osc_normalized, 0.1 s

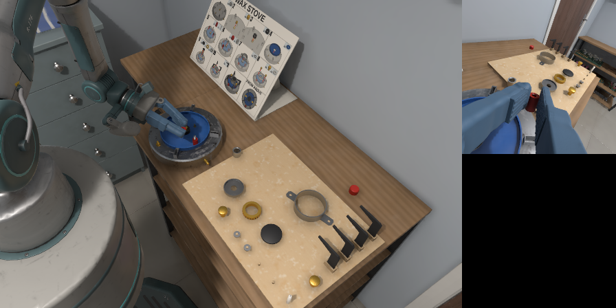R 434 127 143, 40 -83 -39, -90 -44 2, 14. Camera 70 -460 893, 43 45 -78, 72 -69 -1

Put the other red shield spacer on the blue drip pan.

[0.022, 0.070, 0.006, -0.042, -0.017, 0.029, 0.77]
